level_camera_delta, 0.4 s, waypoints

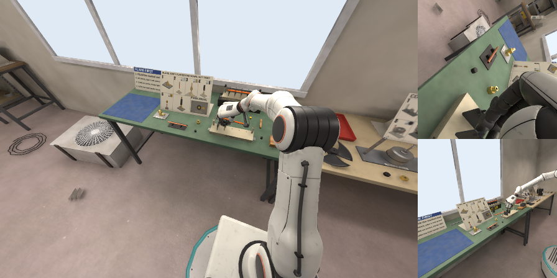R 111 626 702, 7 93 37, -97 -2 26, 0, tips 21 56 176, 33 76 178, 8 75 178, -14 61 79, -31 60 72. Base. Head 20 48. Camera 718, 0 75 67, 100 0 0

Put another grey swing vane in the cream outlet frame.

R500514499500500500500t500513496i499495498m500493497r500500500l501500500 B500500500 E499500
